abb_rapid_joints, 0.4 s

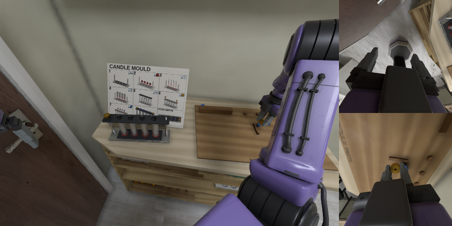R joints 156 28 -65 95 29 -58 -131, 253 -675 936, 0 -1 -100, 94 -34 0, 26. L joints 158 14 23 90 5 -90 49, 511 185 1106, 0 0 -100, 0 -100 0, 94. Torso joints 705. Base. Head -34 43. Camera 118 -47 1426, 60 -41 -69, -56 -83 0
T_ROB_R: MoveAbsJ [155.7,28.3,-64.6,95.2,29.4,-58.5,-130.6], vmax, fine, tool0;
T_ROB_R: g_MoveTo 26.2;
T_ROB_L: MoveAbsJ [157.8,13.8,23.0,89.5,5.1,-89.7,49.4], vmax, fine, tool0;
T_ROB_L: g_MoveTo 94.0;
Set_torso [704.9];
Set_base [0.0,0.0,0.0];
Set_head [-34.1,43.4];

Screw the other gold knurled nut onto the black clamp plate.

T_ROB_R: MoveAbsJ [159.3,13.2,-53.3,109.8,26.6,-55.9,-136.3], vmax, fine, tool0;
T_ROB_R: g_MoveTo 0.0;
T_ROB_L: MoveAbsJ [157.8,13.9,23.0,89.6,5.0,-89.6,49.4], vmax, fine, tool0;
